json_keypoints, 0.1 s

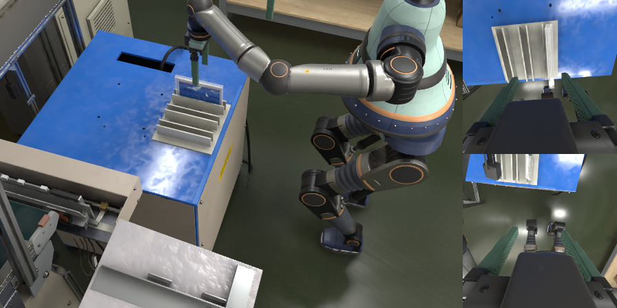R 403 81 413, 0 0 -100, 0 -100 0, 80. L 583 173 201, 1 0 -100, 1 -100 0, 80. Camera 242 1138 1172, 14 -58 -81, -96 -28 4
{"right": {"points": [403.0, 80.6, 533.5, 403.1, 130.7, 413.5, 402.9, 30.7, 413.5]}, "left": {"points": [581.8, 173.0, 320.7, 583.2, 123.5, 200.5, 582.6, 223.2, 200.8]}}

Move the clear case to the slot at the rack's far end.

{"right": {"points": [402.9, 80.7, 533.5, 403.0, 130.8, 413.5, 402.8, 30.8, 413.5]}, "left": {"points": [565.1, 200.4, 342.7, 566.1, 150.9, 222.6, 565.5, 250.5, 222.8]}}
